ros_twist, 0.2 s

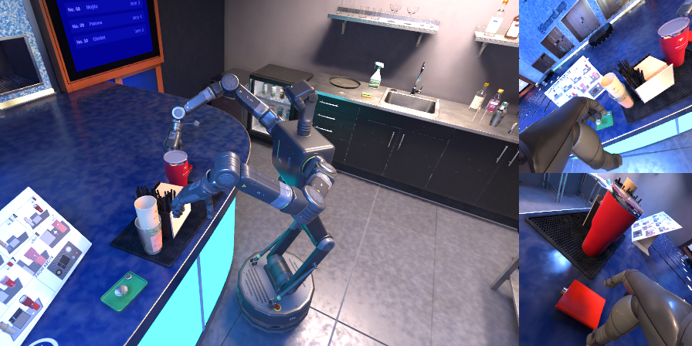R 529 -307 73, 0 0 -100, 56 83 0, 92, tips 15 -7 124, 23 97 127, 6 101 125, -10 40 66, -21 39 59. L 560 346 294, 0 0 -100, -83 56 0, 75, tips 15 -2 124, 21 -92 125, 4 -92 125, -12 -92 121, -28 -93 108. Base. Camera 674 1026 948, -34 -73 -59, -92 38 7

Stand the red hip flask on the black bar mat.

right_twist: {linear: {x: -0.002, y: 0.006, z: -0.030}, angular: {x: 0.00, y: 0.00, z: 0.00}}
right_gripper: {position: 0.092}
right_thumb: {thumb_x: 0.000, thumb_y: 0.000, thumb_z: 0.000}
right_index: {index_x: 0.000, index_y: 0.000, index_z: 0.000}
right_middle: {middle_x: 0.000, middle_y: 0.000, middle_z: 0.000}
right_ring: {ring_x: 0.000, ring_y: 0.000, ring_z: 0.000}
right_little: {little_x: 0.000, little_y: 0.000, little_z: 0.000}
left_twist: {linear: {x: 0.000, y: 0.000, z: 0.000}, angular: {x: 0.00, y: 0.00, z: 0.00}}
left_gripper: {position: 0.075}
left_thumb: {thumb_x: 0.000, thumb_y: 0.000, thumb_z: 0.000}
left_index: {index_x: 0.000, index_y: 0.000, index_z: 0.000}
left_middle: {middle_x: 0.000, middle_y: 0.000, middle_z: 0.000}
left_ring: {ring_x: 0.000, ring_y: 0.000, ring_z: 0.000}
left_little: {little_x: 0.000, little_y: 0.000, little_z: 0.000}
cmd_vel: {linear: {x: 0.000, y: 0.000}, angular: {z: 0.00}}
